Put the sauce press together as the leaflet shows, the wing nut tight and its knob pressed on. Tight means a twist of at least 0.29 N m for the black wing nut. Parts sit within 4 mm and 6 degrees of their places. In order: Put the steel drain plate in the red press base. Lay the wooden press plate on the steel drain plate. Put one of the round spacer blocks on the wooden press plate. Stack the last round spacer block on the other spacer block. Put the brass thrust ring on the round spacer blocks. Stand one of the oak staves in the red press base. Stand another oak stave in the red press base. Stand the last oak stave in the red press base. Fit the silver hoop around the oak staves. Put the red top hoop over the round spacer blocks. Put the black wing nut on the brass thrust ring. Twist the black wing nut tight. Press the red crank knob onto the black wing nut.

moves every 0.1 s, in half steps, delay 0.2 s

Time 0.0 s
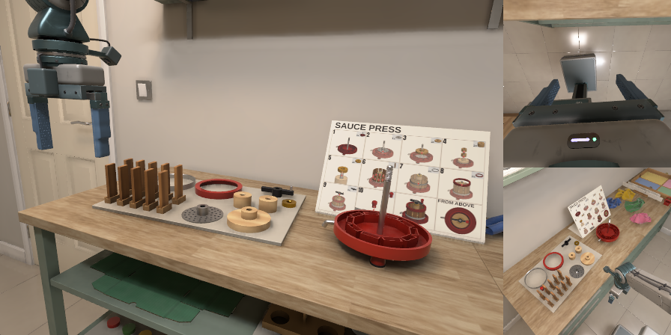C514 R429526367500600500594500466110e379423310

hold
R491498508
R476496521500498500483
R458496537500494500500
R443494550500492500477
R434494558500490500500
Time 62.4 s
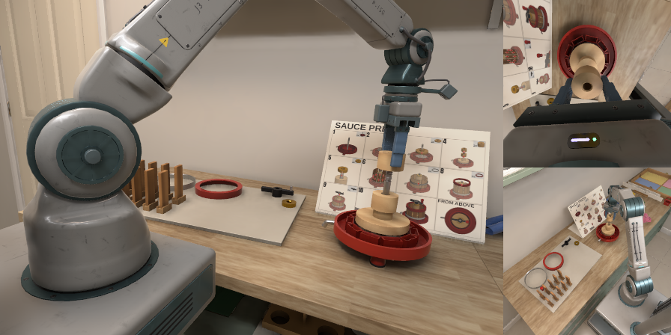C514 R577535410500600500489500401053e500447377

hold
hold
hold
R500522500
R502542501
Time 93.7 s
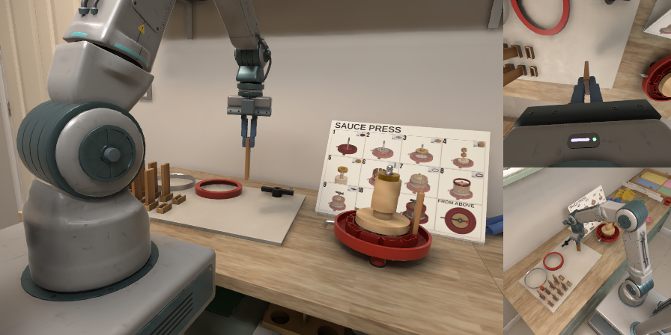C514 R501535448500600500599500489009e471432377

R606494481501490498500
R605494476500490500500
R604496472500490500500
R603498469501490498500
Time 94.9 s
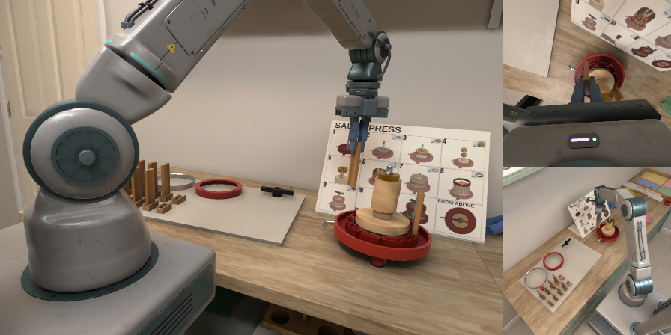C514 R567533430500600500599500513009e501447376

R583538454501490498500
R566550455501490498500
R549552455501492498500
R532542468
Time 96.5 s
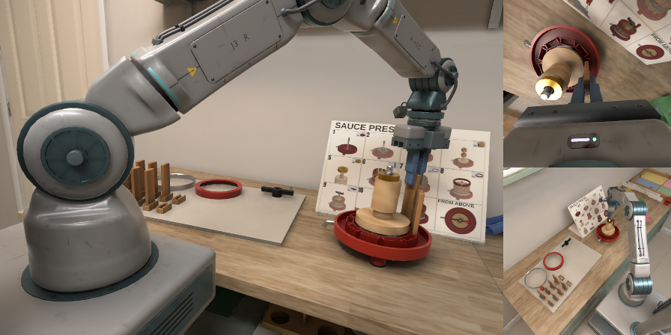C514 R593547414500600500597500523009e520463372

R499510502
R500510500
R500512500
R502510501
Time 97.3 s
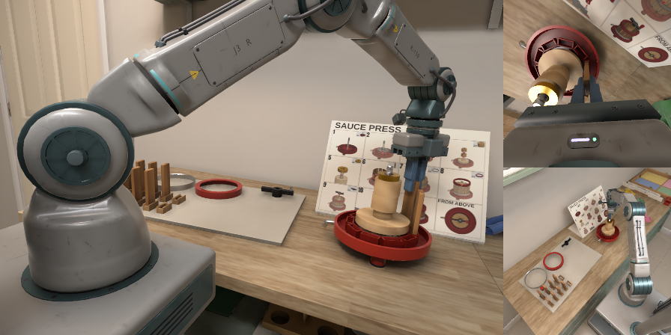C514 R593552415500600500597500524009e521465373

R500510500
R500510500
R500508500
hold
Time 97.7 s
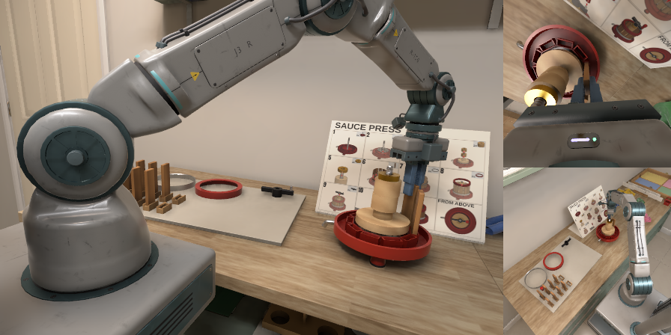C514 R593554415500600500597500524009e522466373

hold
R500502500500500500515
R500502500500500500511
hold
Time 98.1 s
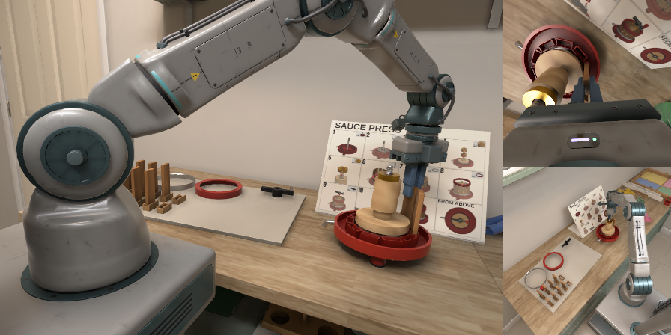C514 R593555415500600500597500524009e522466373

hold
R501488498
R501464496
R497446497500502500500
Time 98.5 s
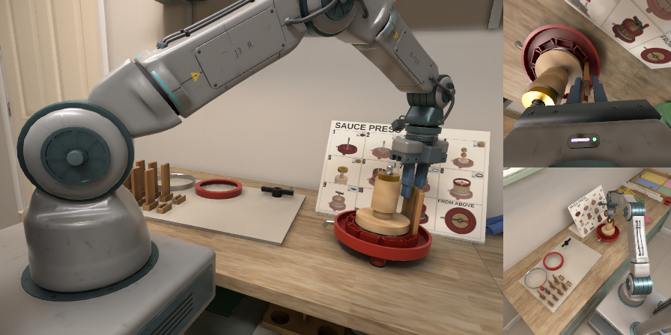C514 R593555414500600500597500524020e522466373

R489440502
R473440512500504500500
R452438522500506500500
R432442528500508500500
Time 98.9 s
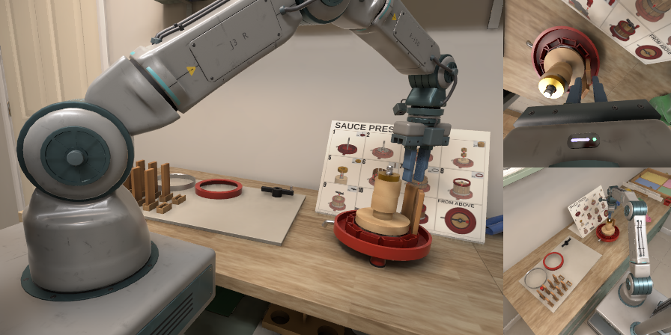C514 R592544415500600501597499523020e519462372

R415450533500510500500
R404464540499510502504
R399474542499510502500
R399482544500510500500
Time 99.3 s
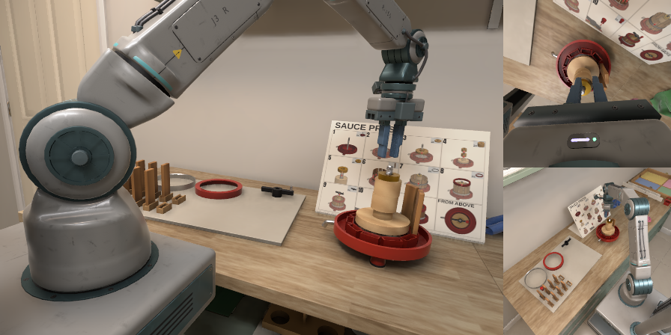C514 R576532421501600501599499516020e508451372

R399488544500510500500
R397494541499510502500
R397500537499510502500
R397502535500510500500
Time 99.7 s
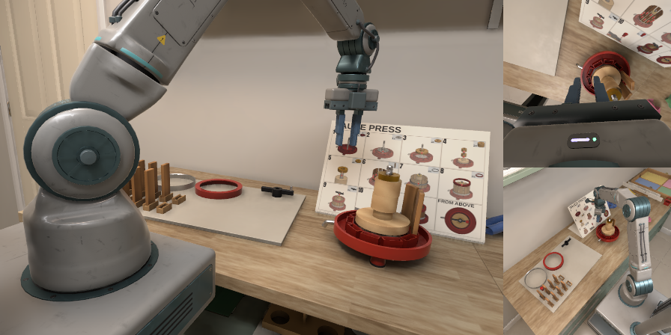C514 R554529430501600500600499509024e495441373

R400504534500510500500
R399502536499510502504
R398500540499510502500
R398500540500510500500
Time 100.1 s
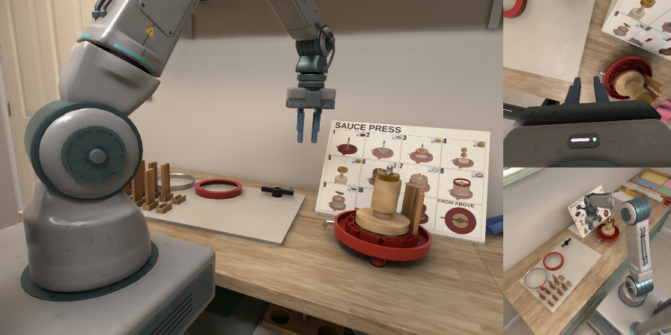C514 R532529438501600500600499501024e484436374

R401502538500510500500
R403504537499510502500
R405506538501510503500
R403506537502510501500
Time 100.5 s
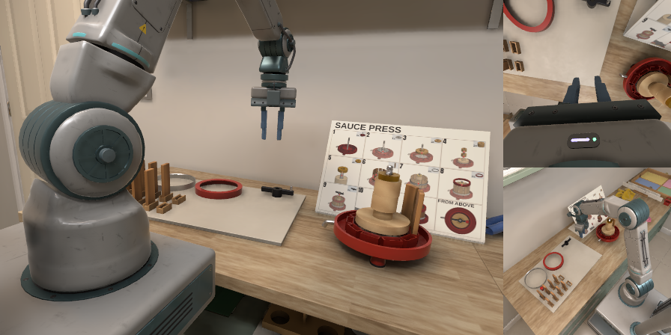C514 R511530447501600500600499493028e475433376

R398504533500510500500
R397504531500510500500
R397504529500510500500
R398506527500510500500
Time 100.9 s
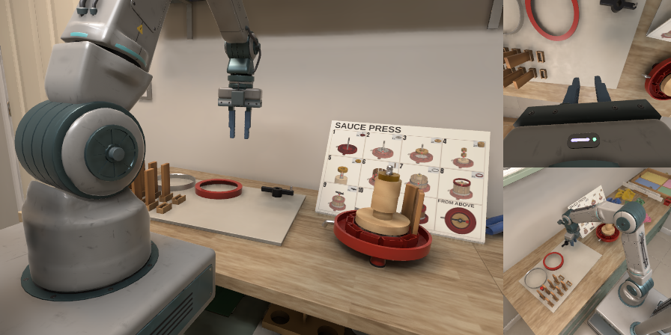C514 R489531454501600500599499485028e468432378

R400512528499510502500e481504519
R403518526499510502500e483508524
R403520524500510500500
R399528523502510501500
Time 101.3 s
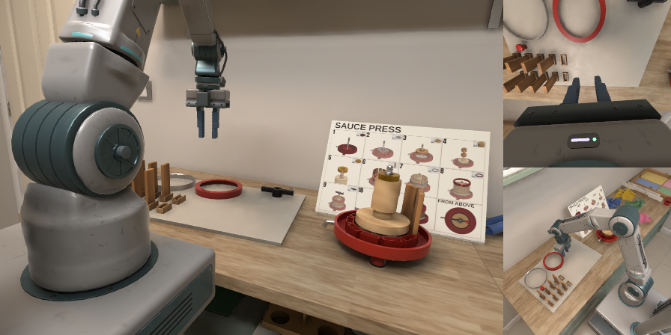C514 R467533460500600500597500478028e462433382

R401538524502510501500
R413550521500510500500
R428556518500508500500
R451554513500506500500
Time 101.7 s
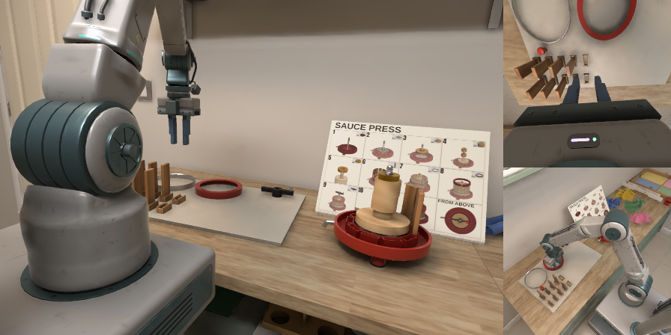C514 R446540465501600500595499470028e456436389

R476544509
R492530506
R497514503501500503500
hold
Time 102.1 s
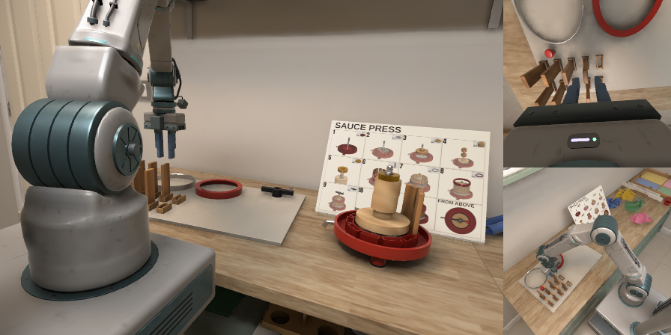C514 R437551468501600500594499467028e452441398

hold
hold
hold
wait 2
R498514499
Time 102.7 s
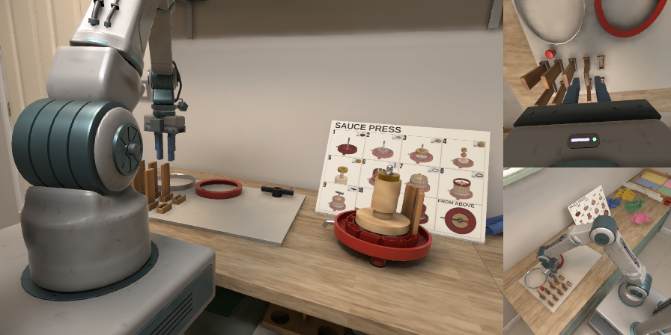C514 R437552468500600500594500467028e452441399

R498526499
R498534499
R499534497
R499530497
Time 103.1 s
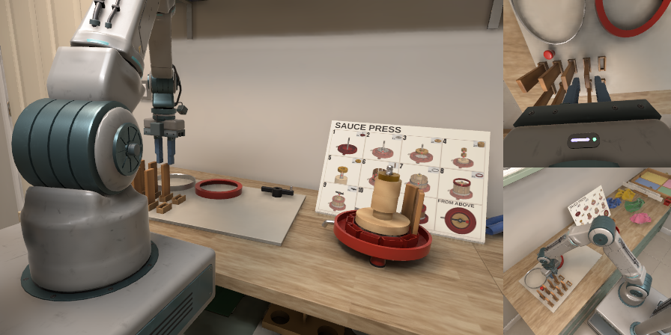C514 R436555468500600500594500467028e452442400

R501524498
R500514500
hold
R500500500
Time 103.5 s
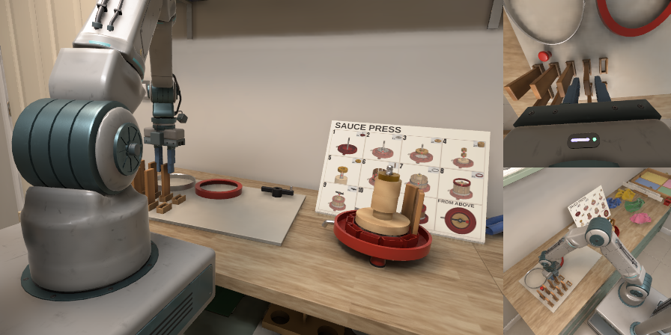C514 R436561468500600500594500467028e452445403

R501500498500500500472
hold
hold
hold
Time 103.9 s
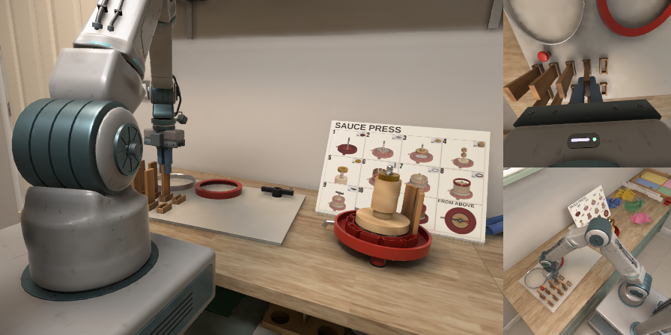C514 R436562468500600500594500467009e452445403

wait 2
R502478501
R504456501
R513440498500502500500
R525434494500506500500
R547436491500508500500
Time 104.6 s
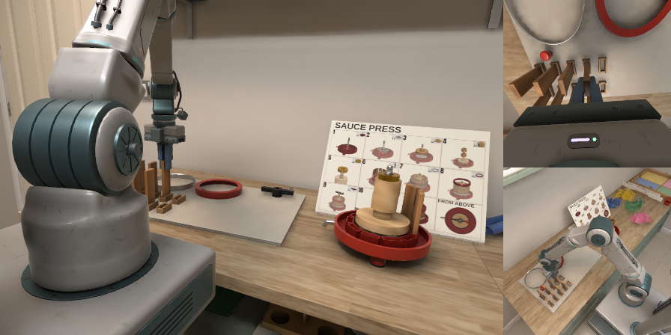C514 R437557468500600500594500467009e452443401

R571442484500510500500
R588454477500512500500
R596462473500512500500
R601470471498512499500
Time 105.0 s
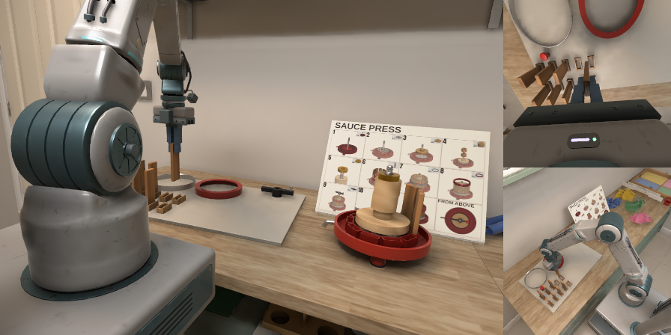C514 R446544466500600501592500462009e455437392

R603476471498512499500
R605482470500512500500
R604486466500512500500
R604492461500512500500
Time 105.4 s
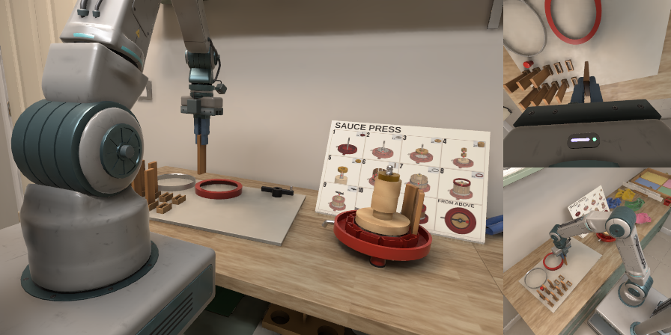C514 R468537460500600500589500453009e461433384

R601496458499512497500
R598494453499512497500
R593494449500512500500
R594498447500512500500
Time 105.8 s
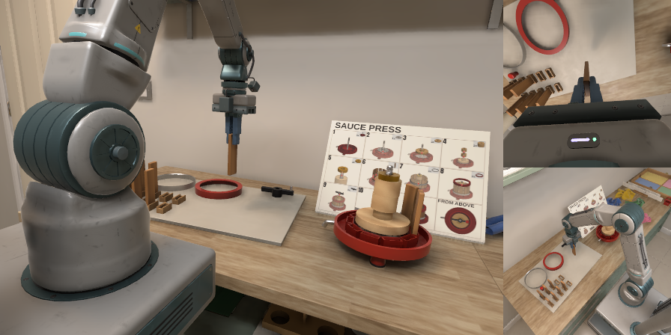C514 R490535452500600500584500446009e466432379

R596500446500512500500
R593498443500512500500
R589494435500512500500
R584494433500512500500
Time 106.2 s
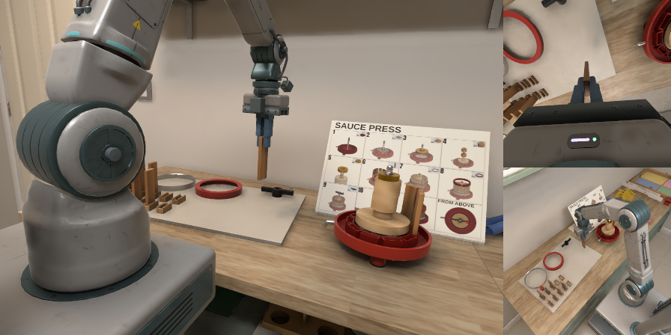C514 R511534440500600500579500438009e471432375

R581496434498512499500
R581498436498512499500
R583496435501512498500
R582492433501512498500
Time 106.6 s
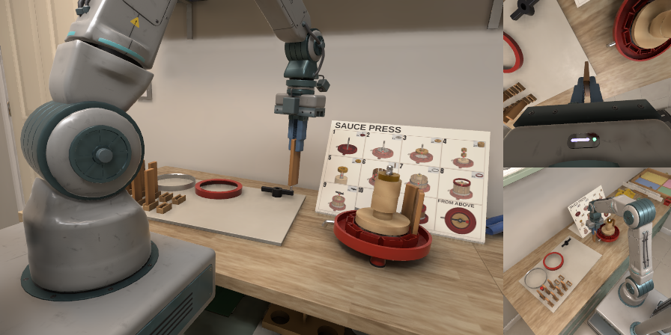C514 R529533426500600500573500432009e476432371

R582490433500512500500
R581494434500512500500e539510484
R583500435500512500500
R586508438500512500500
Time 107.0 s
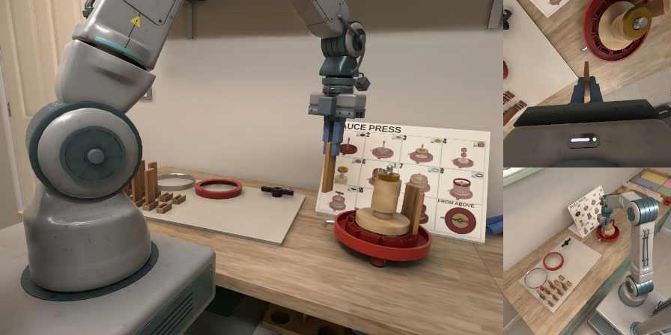C514 R547532412500600500566500425009e482433368

R592518447498512499500
R593530462499512497500
R589540473501512498500
R577548486501512498500
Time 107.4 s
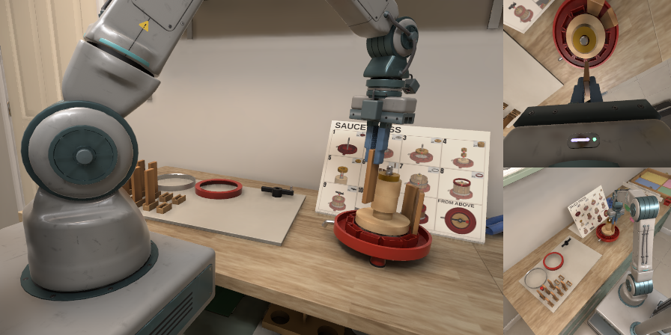C514 R566533399500600500559500420009e493438366

R563552496500508500500
R543542504500504500500
R523528506
R509514503
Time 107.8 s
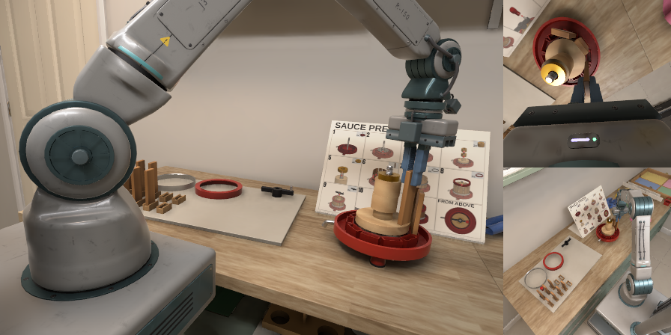C514 R583543395500600500553500415009e507448369

R503506503
R501502503
hold
hold
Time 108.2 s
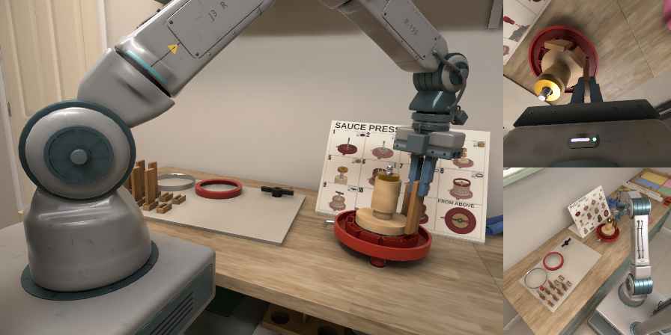C514 R586547396500600500552500415009e510452370

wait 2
R500502500
R500508500
R499510502
R499510502
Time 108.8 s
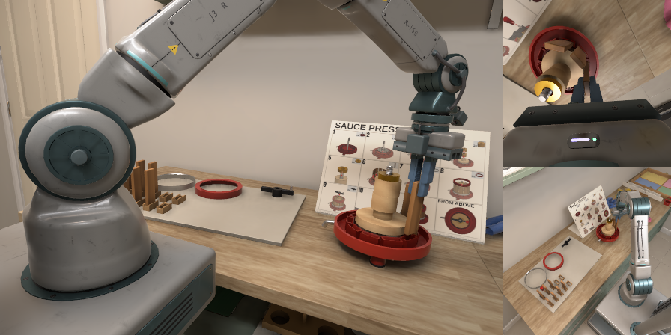C514 R586548396500600500552500415009e511452370

R497510501
R497512501
R497512501
R500510500
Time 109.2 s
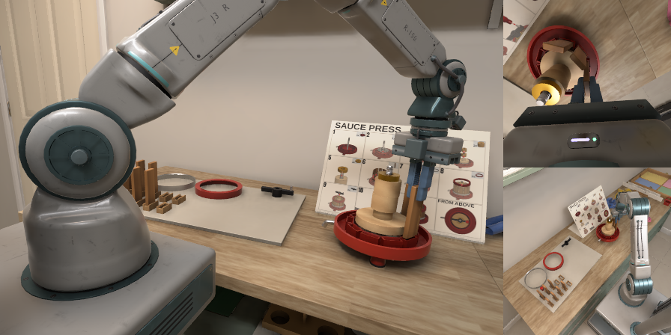C514 R586550396500600500552500415009e511452370

R500510500
R500512500
R500512500
R499510502
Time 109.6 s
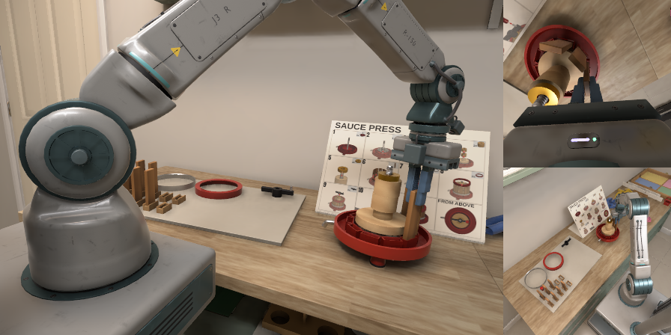C514 R586553396500600500552500415009e512453371

R497510501
R498512499
hold
R500504500
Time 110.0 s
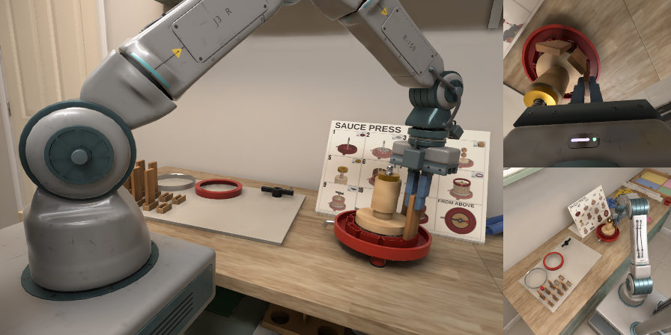C514 R586555396500600500552500415009e512454371

hold
hold
R500500500
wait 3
R500500500500500500515
R500500500500500500511
hold
